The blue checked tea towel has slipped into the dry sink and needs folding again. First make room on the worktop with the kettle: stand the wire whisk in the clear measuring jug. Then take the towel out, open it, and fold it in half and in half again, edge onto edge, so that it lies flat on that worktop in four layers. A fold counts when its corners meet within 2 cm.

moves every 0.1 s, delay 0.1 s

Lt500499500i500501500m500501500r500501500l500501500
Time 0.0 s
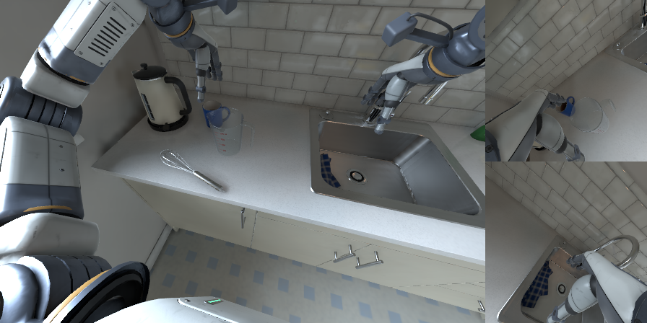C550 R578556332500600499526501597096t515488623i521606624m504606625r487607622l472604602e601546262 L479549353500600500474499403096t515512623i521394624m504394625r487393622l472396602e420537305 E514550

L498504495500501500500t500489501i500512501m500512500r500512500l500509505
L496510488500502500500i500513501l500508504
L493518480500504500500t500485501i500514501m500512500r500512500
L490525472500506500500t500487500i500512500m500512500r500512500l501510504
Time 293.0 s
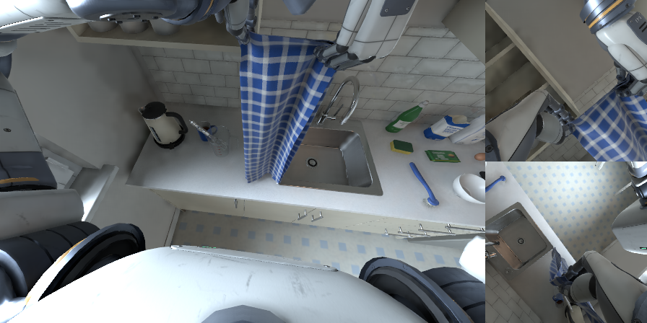C561 R541539326488571569512570430000t514539625i522549625m503547626r487547622l473549609e588510274 L501533329517585550472553420000t517465625i523451625m504453626r487453622l472451609e420521299 E507561

R501504500499492500500
hold
hold
hold
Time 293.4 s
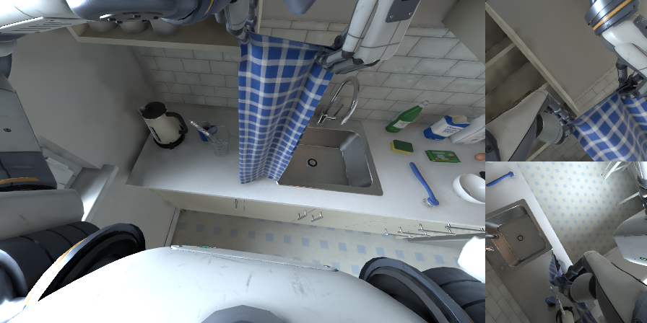C561 R541540326481572567519569431000t514539625i522549625m503548626r487547622l473549609e589512274 L501533329517585550472553420000t517465625i523451625m504453626r487453622l472451609e420521299 E507561

hold
hold
hold
hold
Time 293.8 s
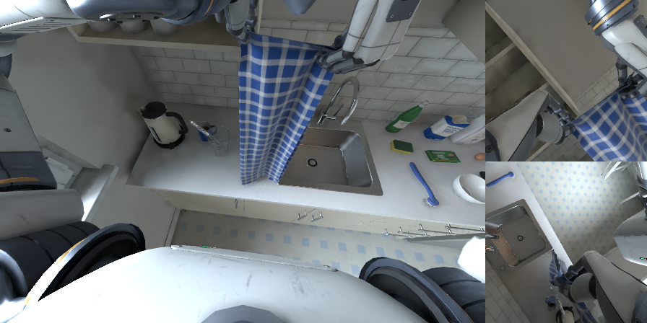C561 R541540326481572567519569431000t514539625i522549625m503548626r487547622l473549609e589512274 L501533329517585550472553420000t517465625i523451625m504453626r487453622l472451609e420521299 E507561

hold
hold
hold
hold
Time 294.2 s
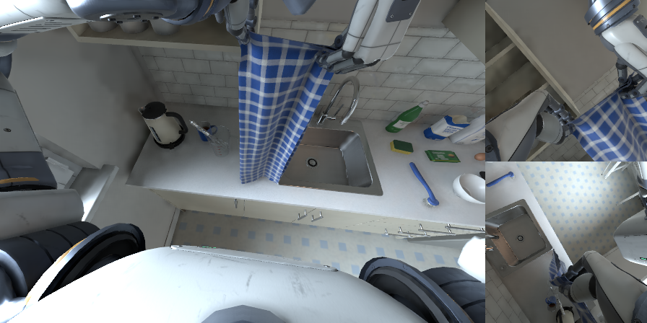C561 R541540326481572567519569431000t514539625i522549625m503548626r487547622l473549609e589512274 L501533329517585550472553420000t517465625i523451625m504453626r487453622l472451609e420521299 E507561

hold
hold
hold
hold
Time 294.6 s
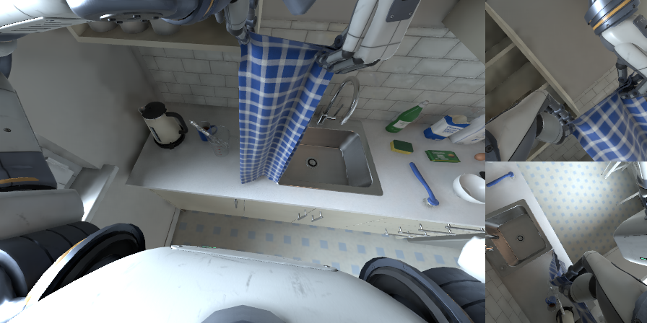C561 R541540326481572567519569431000t514539625i522549625m503548626r487547622l473549609e589512274 L501533329517585550472553420000t517465625i523451625m504453626r487453622l472451609e420521299 E507561

hold
hold
R501506508501500500500 L501506508500499500500
R502512515503501500500 L502512516
